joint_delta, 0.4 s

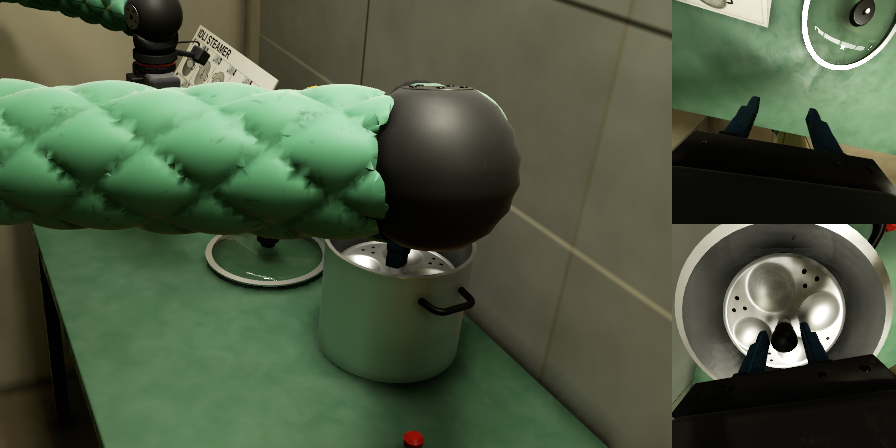R joints 100 42 -110 104 -86 75 -71, 776 -176 939, 0 0 -100, -76 -65 0, 43. L joints 81 62 -82 134 -94 92 -107, 552 237 982, 0 0 -100, 0 -100 0, 66. Torso joints 668. Base. Camera 190 -975 1485, 46 76 -46, 88 -48 7

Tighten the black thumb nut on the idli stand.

R501501503502499505001500 L503500502500505503500500 T495 B500500500
